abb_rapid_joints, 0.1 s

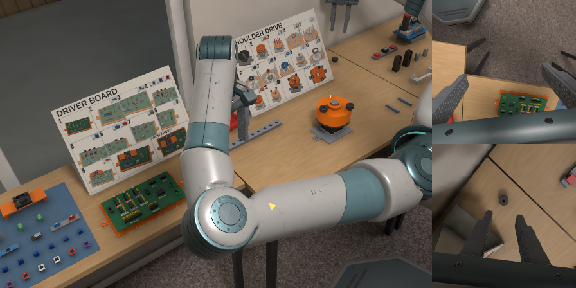R joints 88 56 -77 49 82 -97 -114, 665 -660 162, 0 -1 -100, -96 -28 0, 40. L joints 121 65 -89 118 116 -109 58, 447 364 358, 0 0 -100, 0 100 0, 128. Torso joints 652. Base. Camera -48 922 1046, 51 -55 -66, -77 -63 -8
T_ROB_R: MoveAbsJ [87.8,56.2,-77.3,48.6,81.5,-97.2,-114.4], vmax, fine, tool0;
T_ROB_R: g_MoveTo 40.4;
T_ROB_L: MoveAbsJ [121.0,65.0,-89.0,118.3,116.2,-108.7,57.8], vmax, fine, tool0;
T_ROB_L: g_MoveTo 128.0;
Set_torso [652.3];
Set_base [0.0,0.0,0.0];

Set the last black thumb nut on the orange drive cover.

T_ROB_R: MoveAbsJ [83.0,56.1,-76.8,48.4,81.9,-92.8,-114.2], vmax, fine, tool0;
Set_base [-0.1,0.2,0.0];
